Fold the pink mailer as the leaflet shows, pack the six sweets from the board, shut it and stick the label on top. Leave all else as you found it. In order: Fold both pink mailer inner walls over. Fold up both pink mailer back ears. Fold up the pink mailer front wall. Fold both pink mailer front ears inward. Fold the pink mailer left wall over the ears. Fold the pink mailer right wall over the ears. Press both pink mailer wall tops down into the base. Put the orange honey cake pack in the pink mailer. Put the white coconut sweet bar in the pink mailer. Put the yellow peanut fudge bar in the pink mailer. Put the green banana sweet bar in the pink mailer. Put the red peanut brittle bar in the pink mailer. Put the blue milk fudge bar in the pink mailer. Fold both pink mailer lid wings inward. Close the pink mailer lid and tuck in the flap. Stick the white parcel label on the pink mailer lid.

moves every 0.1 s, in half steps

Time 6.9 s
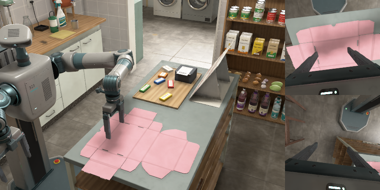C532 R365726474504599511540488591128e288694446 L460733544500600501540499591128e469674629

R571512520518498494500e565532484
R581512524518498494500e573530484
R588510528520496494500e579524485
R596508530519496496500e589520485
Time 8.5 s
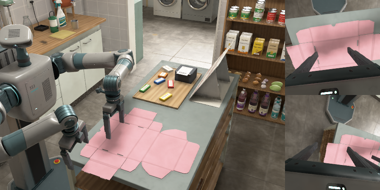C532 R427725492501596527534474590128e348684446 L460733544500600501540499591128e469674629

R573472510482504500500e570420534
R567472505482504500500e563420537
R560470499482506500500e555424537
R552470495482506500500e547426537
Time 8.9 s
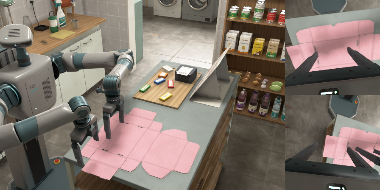C532 R437721493500598518536483592128e358671451 L460733545500600501540499591128e469674629

R545470492482506498500e539432536
R539470490482506498500e530442531
R533472489484506496500e526450529
R525476491486506497500e523458526
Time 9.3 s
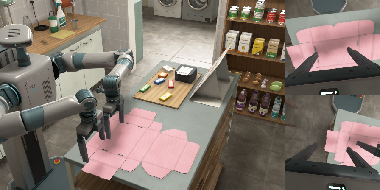C532 R443717491501599510539490592128e363661456 L460733545500600501540499591128e469674629

R518480494490504498500e516468520
R511486496
R506492499496502499500
hold
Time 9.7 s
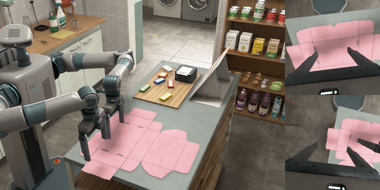C532 R446715490502600506541494591128e364657459 L460733544500600501540499591128e469674629

hold
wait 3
R497496503
R497496505
hold
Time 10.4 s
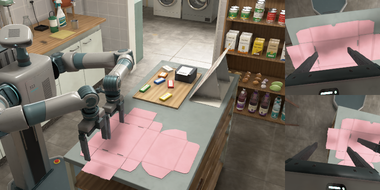C532 R446715490502600505541494591128e364656459 L460733544500600501540499591128e469674629

hold
hold
R499498504500500500462 L507492514500500500462
R499500504 L516486530
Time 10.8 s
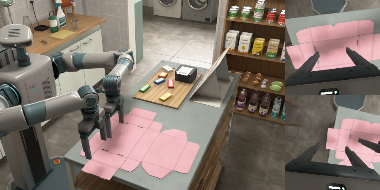C532 R445715490502600505541494591095e364656459 L461732545500600501540499591101e469674629

R499508504 L534474557498500500500
R499516504 L549466581498500502500
R497526503 L566458609496500501500
R497534503 L575456632
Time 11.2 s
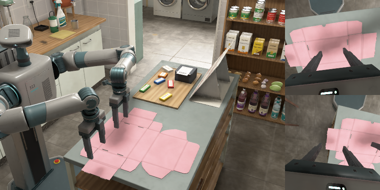C532 R445718490502600505541494591090e364657459 L469727557500600499540501591090e471673640

R497542503 L586460647496500501500
R497548503 L591466652
R498552502 L593478652497500503500
R498554502500498500500e505522495 L589488649498500502500
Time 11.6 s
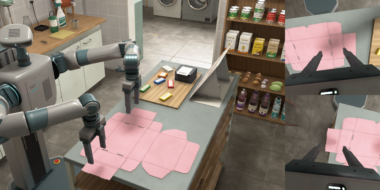C532 R445726491502600505541494591090e364661457 L483722581499600497541503591090e473673663

R498552500 L579510633498500502500
R500544500 L565532611e491530596
R500536502 L545554580e493534568
R498532502 L529566554500500500500
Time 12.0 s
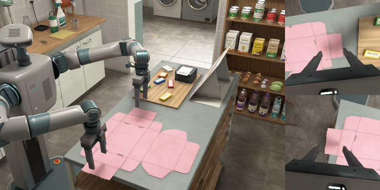C532 R445733491502600505540494591090e365664456 L493727598498600495541505591090e471677680

R498524502 L516564528
R498518502 L507552514
L501532504
hold
